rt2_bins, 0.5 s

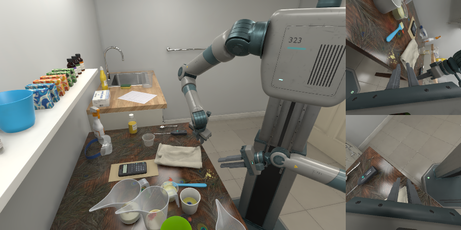R 14 -408 852, -48 -16 -86, 19 94 -28, 22. L 162 -216 881, 8 -86 -50, -4 -50 86, 20. Camera 862 -37 1508, -73 -50 -46, -56 83 0

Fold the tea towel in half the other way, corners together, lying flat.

0 138 108 139 123 93 74 190 128 128 128 128 128 128 215
